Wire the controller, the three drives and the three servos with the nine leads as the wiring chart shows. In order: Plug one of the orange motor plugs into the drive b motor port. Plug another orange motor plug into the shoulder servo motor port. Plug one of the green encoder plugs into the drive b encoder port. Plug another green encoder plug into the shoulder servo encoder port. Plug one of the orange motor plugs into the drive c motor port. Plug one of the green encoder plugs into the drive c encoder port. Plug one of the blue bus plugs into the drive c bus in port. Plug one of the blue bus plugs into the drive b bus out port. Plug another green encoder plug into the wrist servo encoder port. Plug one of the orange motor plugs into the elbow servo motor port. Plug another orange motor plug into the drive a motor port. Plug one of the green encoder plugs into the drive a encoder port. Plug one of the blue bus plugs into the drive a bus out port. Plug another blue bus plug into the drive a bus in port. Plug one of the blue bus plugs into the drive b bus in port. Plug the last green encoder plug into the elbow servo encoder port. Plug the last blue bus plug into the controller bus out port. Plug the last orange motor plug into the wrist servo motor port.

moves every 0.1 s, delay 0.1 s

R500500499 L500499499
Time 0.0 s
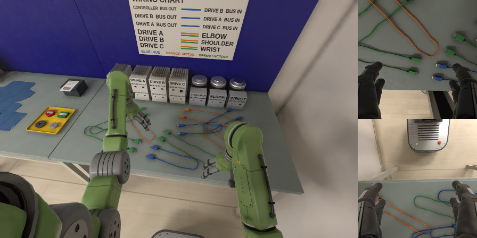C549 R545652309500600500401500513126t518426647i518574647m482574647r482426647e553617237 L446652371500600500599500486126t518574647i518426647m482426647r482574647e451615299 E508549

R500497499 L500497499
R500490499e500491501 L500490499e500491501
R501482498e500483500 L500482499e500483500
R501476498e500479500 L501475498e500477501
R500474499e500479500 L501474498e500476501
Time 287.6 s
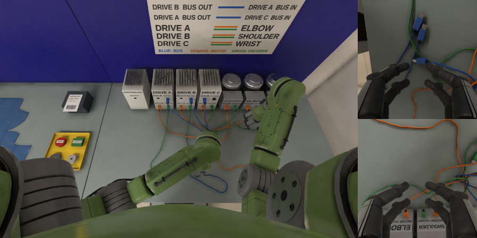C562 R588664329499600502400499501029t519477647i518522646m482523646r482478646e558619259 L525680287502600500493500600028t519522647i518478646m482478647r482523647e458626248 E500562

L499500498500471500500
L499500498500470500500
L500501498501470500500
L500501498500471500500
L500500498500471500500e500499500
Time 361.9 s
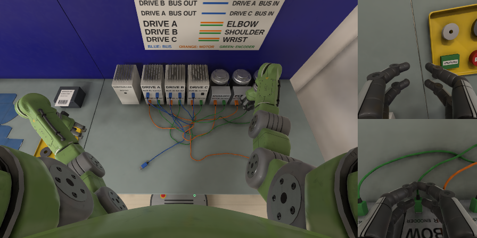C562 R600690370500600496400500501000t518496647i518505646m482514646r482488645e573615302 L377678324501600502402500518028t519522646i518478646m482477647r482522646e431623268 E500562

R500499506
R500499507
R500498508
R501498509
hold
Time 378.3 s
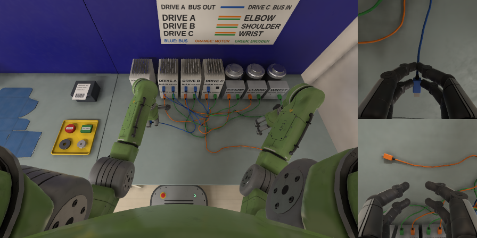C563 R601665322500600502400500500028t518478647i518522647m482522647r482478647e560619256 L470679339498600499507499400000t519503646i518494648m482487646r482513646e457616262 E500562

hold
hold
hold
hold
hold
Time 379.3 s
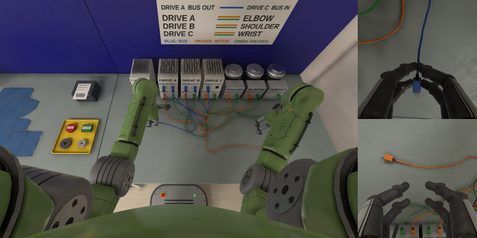C562 R601665324500600502400500500028t518478647i518522647m482522647r482478647e560619259 L470679341498600500507500400000t519503646i518494648m482487646r482513646e456616265 E500562

L496491505500505500500
L493483510500511500500
L492480511500518500500
L492480511500525500500
L492483511500528500500
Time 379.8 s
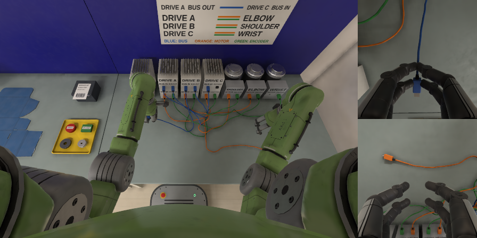C562 R601665324500600502400500500028t518478647i518522647m482522647r482478647e560619259 L467673344498600500491500400000t519503646i518494648m482487646r482513646e456614268 E500562

L491486510500529500500
L489489510500529500500
L488491511500529499500
L488493510500529500500
L487495510500529500500
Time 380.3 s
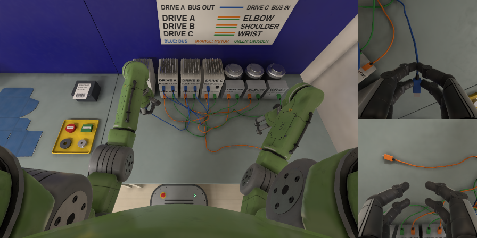C562 R601665324500600502400500500028t518478647i518522647m482522647r482478647e560619259 L462666351499600501441500420000t519503646i518494648m482487646r482513646e455613274 E500562

L487497510500529500500
L486498510500529500500
L485499511500530500500r500457470
L485501514501530500500
L486503517501529500500
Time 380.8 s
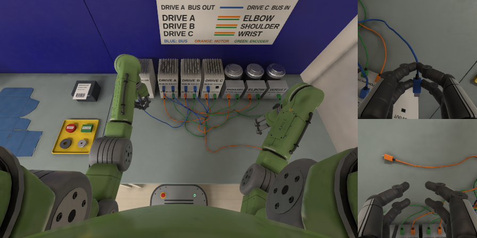C562 R601665324500600502400500500028t518478647i518522647m482522647r482478647e560619259 L455665357500600500407500463000t519503646i518494648m482487646r482513646e453614280 E500562

L488505521500526500500
L491510529500517500500
L495514534501507500500
L498512528
L499507517
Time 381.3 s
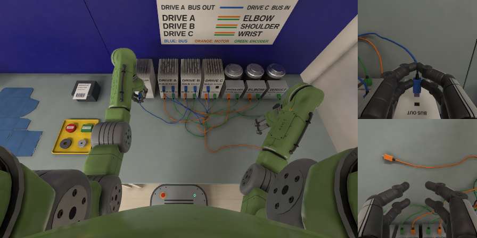C562 R601665324500600502400500500028t518478647i518522647m482522647r482478647e560619259 L450669369500600500400500500000t519503646i518494648m482487646r482513646e451613294 E500562

L500502506
hold
L500499498
Le500503501
hold
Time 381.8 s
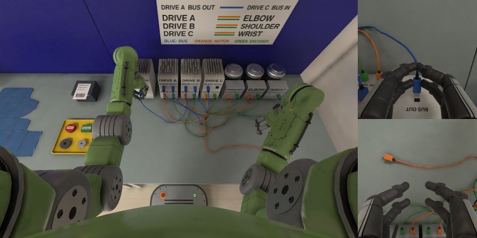C562 R601665323500600502400500500028t518478647i518522647m482522647r482478647e560619258 L450672375500600501400500500000t519503646i518494648m482487646r482513646e451613298 E500562

hold
hold
hold
hold
L499500503
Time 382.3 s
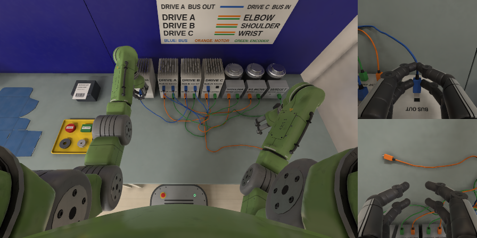C562 R601665323500600502400500500028t518478647i518522647m482522647r482478647e560619258 L450672376500600501400500500000t519503646i518494648m482487646r482513646e451613298 E500562

L499501507
L499502508
L500502508500500500500
L500502506
L500501503
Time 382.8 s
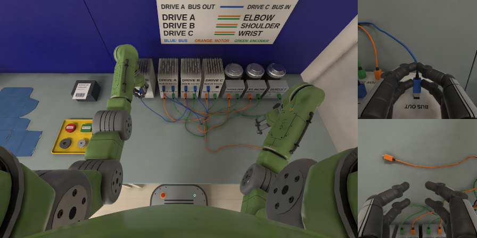C562 R601664324500600502400500500028t518478647i518522647m482522647r482478647e560619258 L449673379500600500400500500000t519503646i518494648m482487646r482513646e451611302 E500562

L499499502
L499497502
L500496503
L500497504
L500498504
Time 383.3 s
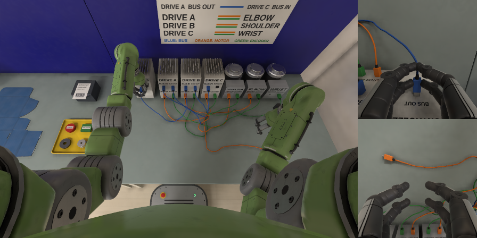C562 R601664324500600502400500500028t518478647i518522647m482522647r482478647e560619259 L449673382500600500400500500000t519503646i518494648m482487646r482513646e451610304 E500562

L500498505
L500498504
L500497505
L500498506
L500498507
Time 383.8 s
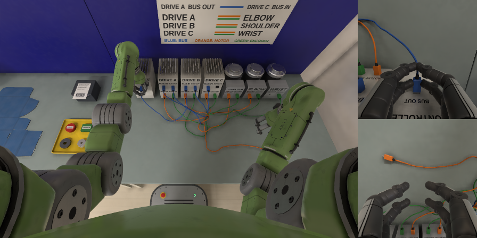C562 R601664324500600502400500500028t518478647i518522647m482522647r482478647e560619259 L449673383500600500400500500000t519503646i518494648m482487646r482513646e451608306 E500562

L500497508
L500498507
L500498506
L500498505
L500498502
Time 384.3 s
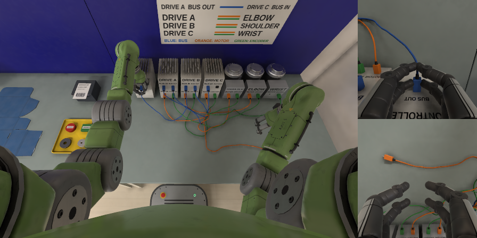C562 R601664324500600502400500500028t518478647i518522647m482522647r482478647e560619260 L449673385500600500400500500000t519503646i518494648m482487646r482513646e451607309 E500562

L500498498
L500498498
hold
hold
L500499498500500500500
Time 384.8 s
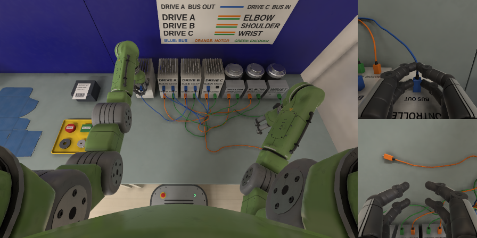C562 R601665324500600502400500500028t518478647i518522647m482522647r482478647e560619258 L449672383500600500400500500000t519503646i518494648m482487646r482513646e451608306 E500562

hold
hold
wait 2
Lt500478484i500538471m500537477r500464477
Lt500497495i500513489m500516492r500485492
Lt500515501i500489498m500495500r500505500
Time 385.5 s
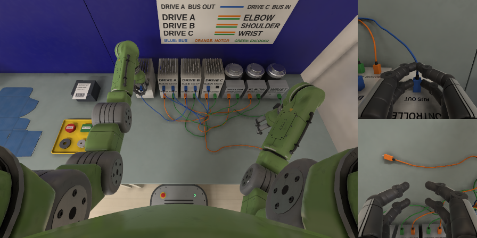C562 R601664323500600502400500500028t518478647i518522647m482522647r482478647e560619258 L449672383500600500400500500000t519503646i518494648m482487646r482513646e451608306 E500562

Lt500518501i500482499m500491500r500509500
Li500480501m500490501r500510501
Li500488501m500492501
Li500496500m500497500r500503500
L499498499i500501500
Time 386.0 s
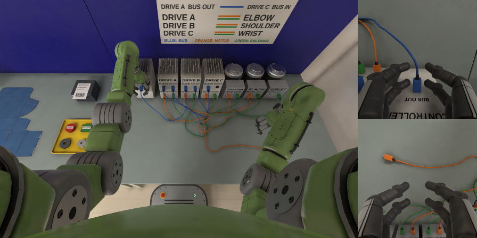C562 R601664323500600502400500500028t518478647i518522647m482522647r482478647e560619258 L449672383500600500400500500026t519521646i518479646m482479646r482522646e451608306 E500562

R504503496500507500500 L499492496m500501500r500499500
R510507492500515500500 L500484491
R514509489500523500500 L500478478
R516509488500528500500 L500477462
R515509488500531499500 L499483451500500500500
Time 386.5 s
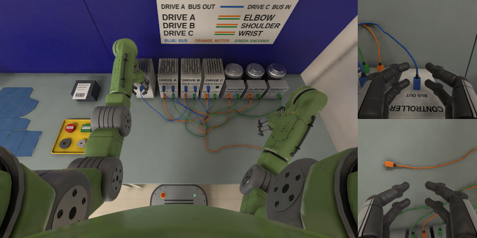C562 R604667321500600502402500521028t518478647i518522647m482522647r482478647e561621257 L449667379500600501400500500028t519522646i518478646m482478647r482523647e451609301 E500562

R513509489500532499500 L499491446
R512508491501532499500 L499499444
R511508492500531500500 L498503445499500499500
R511508492500531500500 L498505445
R511508491500531500500 L499506447499500500500
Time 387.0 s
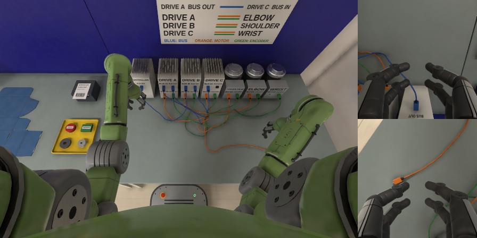C562 R612672316501600501431500572028t518478647i518522647m482522647r482478647e562626258 L449662352500600503400500500028t519522646i518478646m482478647r482523647e452616275 E500562

R512507491500532499500 L499505458
R512507491500532499500 L499503473499500500500
R512507491500531500500 L499502487
R513508491500531500500
R515507490500531499500 L500500499
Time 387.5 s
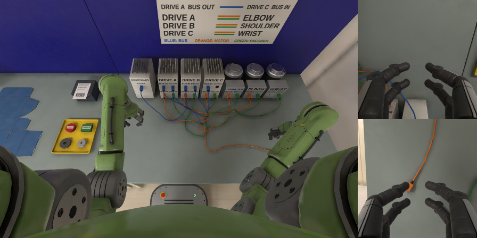C562 R618676313502600500479500598028t518478647i518522647m482522647r482478647e564630259 L449664334500600503400500500028t519522646i518478646m482478647r482523647e452618257 E500562

R516506488500531499500e503502500 Le500503501
R515505488500525500500
R512503489500517500500
R507500494500509499500
hold
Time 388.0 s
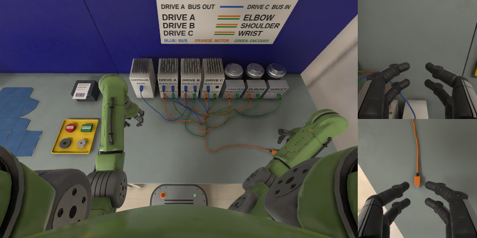C562 R627680306502600499533501594028t518478647i518522647m482522647r482478647e567632258 L449664333500600502400500500028t519522646i518478646m482478647r482523647e452619256 E500562

R499499499
R499500499500500500500
hold
hold
R499499499
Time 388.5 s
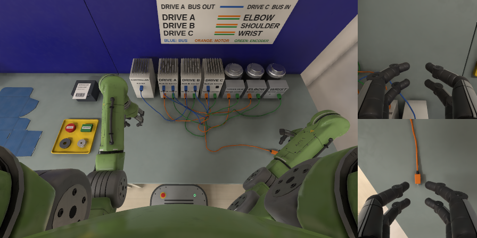C562 R628680306502600499536500593028t518478647i518522647m482522647r482478647e568632258 L449664333500600502400500500028t519522646i518478646m482478647r482523647e452619257 E500562

R499499500
R499499501
hold
R499499499
hold
R497502499
R493508501
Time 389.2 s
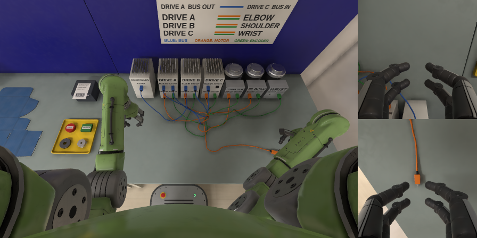C562 R627680306502600499536500593028t518478647i518522647m482522647r482478647e568632259 L449664333500600502400500500028t519522646i518478646m482478647r482523647e452619257 E500562

R488515503
R485521505
R486525505500499500500
R490523503
R494520501
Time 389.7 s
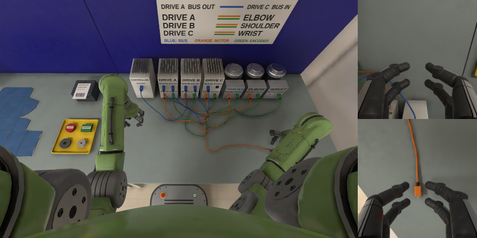C562 R622690309502600498535501594028t518478647i518522647m482522647r482478647e564635257 L449664333500600502400500500028t519522646i518478646m482478647r482523647e452619257 E500562

R497517499
R499513499
R500509499
R500505499
hold
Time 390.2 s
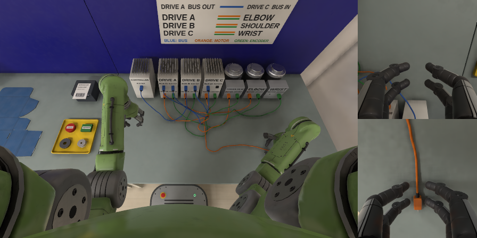C562 R620698309502600498535501594028t518478647i518522647m482522647r482478647e563638257 L449664333500600502400500500028t519522646i518478646m482478647r482523647e452619257 E500562

hold
hold
Rt500505500i500495500m500496500r500504500
Rm500495500r500505500
Rt500505500i500495500m500495500
Rt500505500i500495500m500495500r500505500
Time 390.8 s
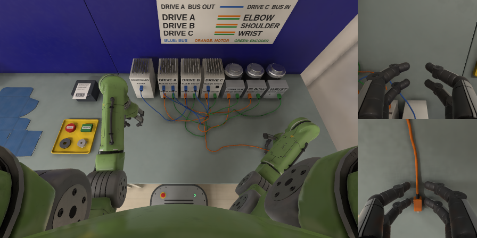C562 R620699309502600499535501594022t518482647i518520647m482520647r482480647e563638256 L449664333500600502400500500028t519522646i518478646m482478647r482523647e452619257 E500562

Rt500505500i500495500m500495500r500505500
Rt500505500i500495500m500495500r500505500
Rt500505500i500495500m500495500r500505500
Rt500505500i500495500m500500499r500500499
Rt500505500i500495500
